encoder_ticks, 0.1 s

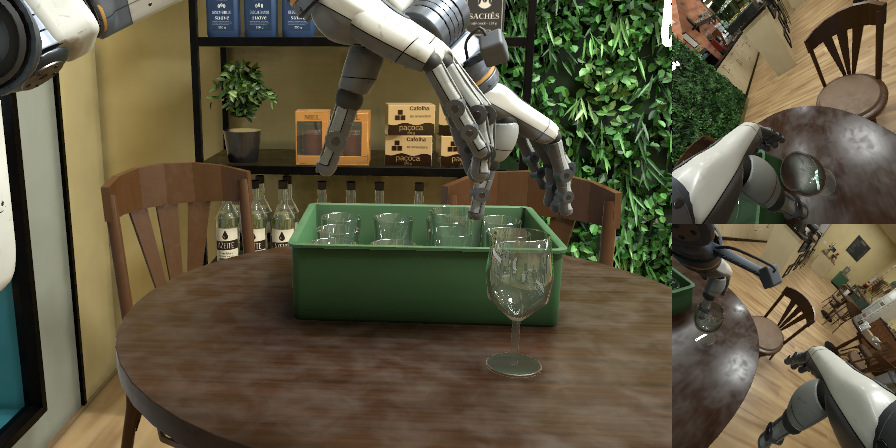R joints 108 12 -88 101 -109 91 -91, 440 53 1024, 0 0 -100, 100 0 0, 96, tips 15 -12 123, 21 106 124, 4 106 125, -13 107 122, -28 104 102. L joints -54 141 35 84 86 -43 67, 576 278 944, 0 -1 -100, -94 -34 0, 91, tips 15 6 124, 21 -100 126, 4 -100 126, -13 -100 122, -28 -100 105. Torso joints 521. Camera 433 -523 1109, -8 97 -23, 100 8 0
3275,2185,1043,3200,810,3087,1010,96,15,-12,123,21,106,124,4,106,125,-13,107,122,-28,104,102,1433,3658,2441,3008,3031,1553,2811,91,15,6,124,21,-100,126,4,-100,126,-13,-100,122,-28,-100,105,521

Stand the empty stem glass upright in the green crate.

3275,2185,1043,3199,810,3087,1009,96,15,-12,123,21,106,124,4,106,125,-13,107,122,-28,104,102,1405,3667,2436,2999,3012,1575,2833,87,15,1,125,21,-98,126,4,-99,126,-13,-97,122,-28,-98,106,521
